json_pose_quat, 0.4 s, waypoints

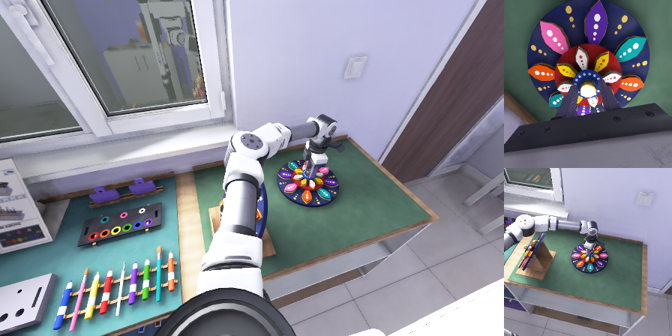R 725 -444 835, 1 0 -100, -98 19 -1, 39. Base. Camera 247 -25 1438, 67 -22 -71, -31 -95 0
{"arm": {"position": [0.725, -0.444, 0.835], "rotation": [0.004, -0.638, 0.770, -0.001], "gripper": 0.039}, "base": [0.000, 0.000, 0.000]}

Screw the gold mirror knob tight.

{"arm": {"position": [0.725, -0.443, 0.835], "rotation": [0.004, -0.722, 0.692, -0.001], "gripper": 0.024}, "base": [0.000, 0.001, 0.000]}
